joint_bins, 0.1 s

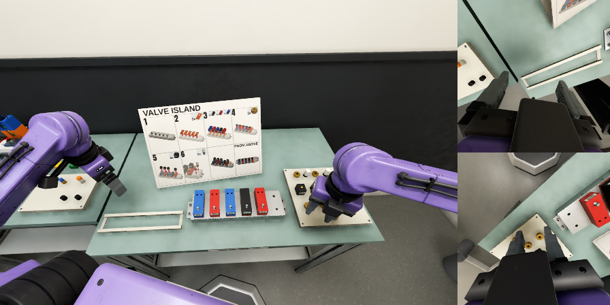R joints 127 54 59 131 -46 -93 -71, 376 -172 137, 0 0 -100, 22 98 0, 39. L joints 135 115 63 132 -34 -147 62, 312 437 148, 0 0 -100, -32 -95 0, 92. Torso joints 713. Base. Head 14 49. Camera 126 19 606, 64 16 -75, 25 -97 0

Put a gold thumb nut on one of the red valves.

123 128 131 125 127 126 114 105 127 127 129 128 130 127 129 249 127 128 128 128 128 128
